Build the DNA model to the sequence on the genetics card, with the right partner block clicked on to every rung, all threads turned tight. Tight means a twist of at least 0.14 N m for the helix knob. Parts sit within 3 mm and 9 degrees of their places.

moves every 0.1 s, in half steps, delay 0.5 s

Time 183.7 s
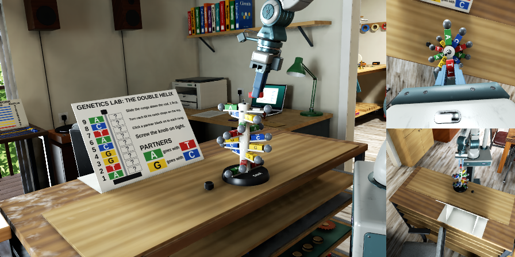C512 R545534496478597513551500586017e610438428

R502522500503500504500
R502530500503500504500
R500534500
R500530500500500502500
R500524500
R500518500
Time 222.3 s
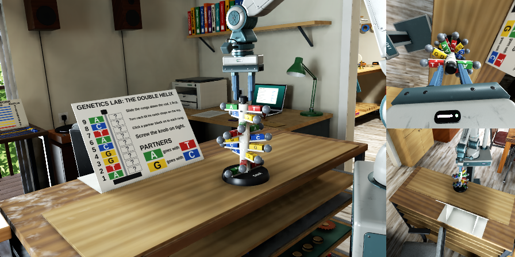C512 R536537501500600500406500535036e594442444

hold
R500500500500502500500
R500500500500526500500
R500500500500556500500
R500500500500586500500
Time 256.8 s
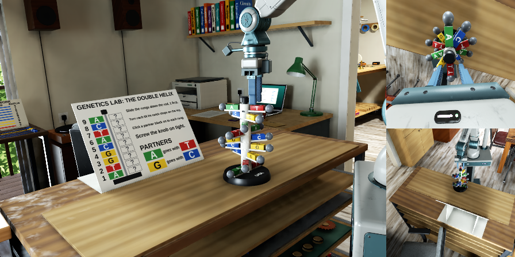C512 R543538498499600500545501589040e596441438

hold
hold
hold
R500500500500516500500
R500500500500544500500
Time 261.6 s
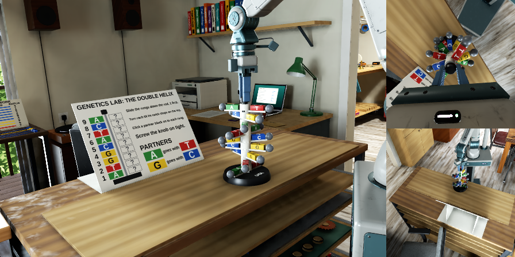C512 R537537501500600500508500400027e588443437

hold
hold
hold
R500500500500500500500
R500500500500514500500
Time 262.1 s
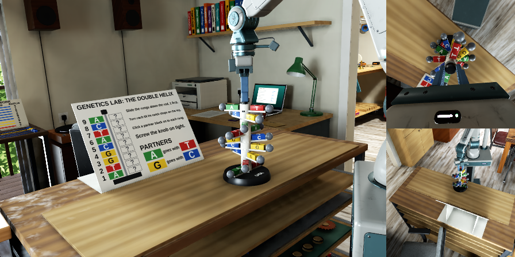C512 R537537501500600500489500401027e587443437

R500500500500530500500
R500500500500538500500
R500500500500540500500
R502500500500540500500
R500500500500540500500
R500500500500536500500
R500500500500532500500
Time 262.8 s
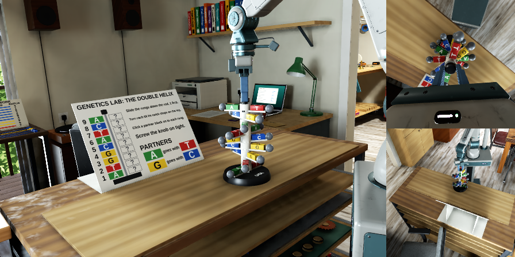C512 R537537501500600500474500403027e587443437

R500500500500522500500
hold
R500500500
hold
R500500500500502500523
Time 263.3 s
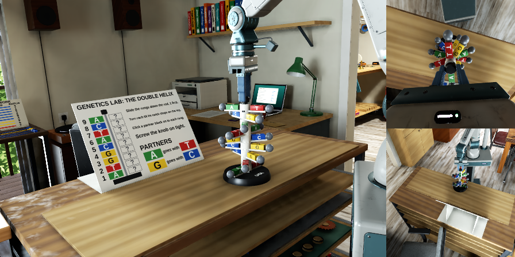C512 R537537501500600500446500416027e586443436

hold
hold
hold
R500498500
R500486500
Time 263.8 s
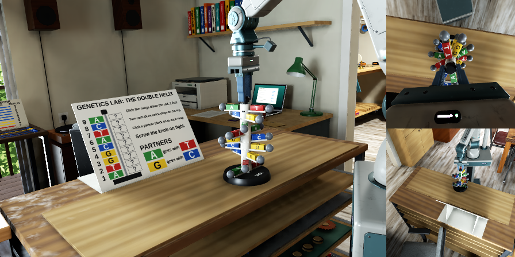C512 R537537501500600500441500419029e586443436

R500472500
R502450500
R502432500
R502434500
R500450500
R500470500
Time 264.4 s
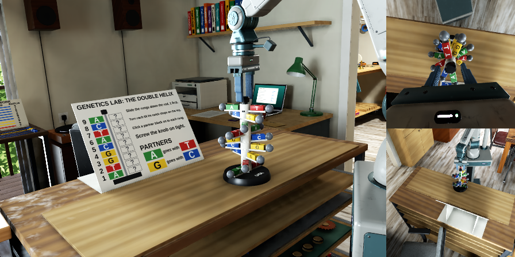C512 R537535501500600500440500420050e587443436

R500486500
R500494500
hold
hold
hold
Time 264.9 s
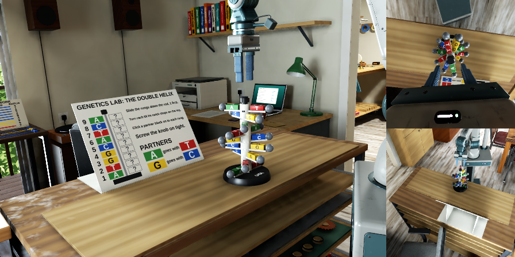C512 R537521501500600500440500420050e591441434

hold
hold
hold
hold
hold
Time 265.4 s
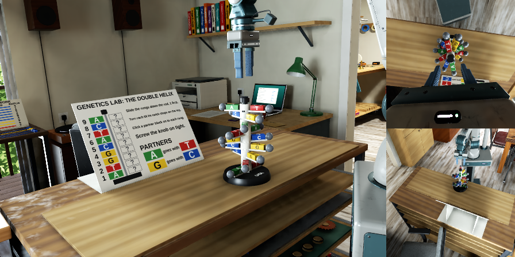C512 R537519501500600500440500420050e591441434

hold
hold
hold
hold
hold
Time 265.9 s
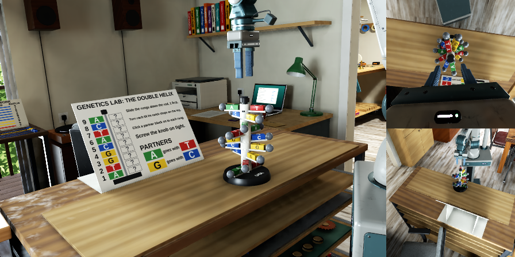C512 R537519501500600500440500420050e591441434

done
